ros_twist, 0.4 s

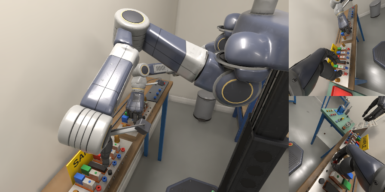R 400 79 54, 0 0 -100, -21 98 0, 7, tips 15 35 124, 24 56 126, 6 57 125, -10 43 56, -22 42 51. L 368 395 179, 0 0 -100, -57 82 0, 27, tips 15 -26 124, 24 -67 125, 6 -67 125, -10 -40 66, -21 -39 59. Base. Camera 156 661 581, 30 -80 -52, -93 -36 2

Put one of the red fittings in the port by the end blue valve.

right_twist: {linear: {x: -0.001, y: -0.001, z: -0.008}, angular: {x: -0.08, y: 0.06, z: 0.00}}
right_gripper: {position: 0.000}
right_thumb: {thumb_x: 0.000, thumb_y: 0.000, thumb_z: 0.000}
right_index: {index_x: 0.000, index_y: 0.000, index_z: 0.000}
right_middle: {middle_x: 0.000, middle_y: 0.000, middle_z: 0.000}
right_ring: {ring_x: 0.000, ring_y: 0.000, ring_z: 0.000}
right_little: {little_x: 0.000, little_y: 0.000, little_z: 0.000}
left_twist: {linear: {x: 0.000, y: 0.000, z: 0.000}, angular: {x: 0.00, y: 0.00, z: 0.00}}
left_gripper: {position: 0.027}
left_thumb: {thumb_x: 0.000, thumb_y: 0.000, thumb_z: 0.000}
left_index: {index_x: 0.000, index_y: 0.000, index_z: 0.000}
left_middle: {middle_x: 0.000, middle_y: 0.000, middle_z: 0.000}
left_ring: {ring_x: 0.000, ring_y: 0.000, ring_z: 0.000}
left_little: {little_x: 0.000, little_y: 0.000, little_z: 0.000}
cmd_vel: {linear: {x: 0.000, y: 0.000}, angular: {z: 0.000}}
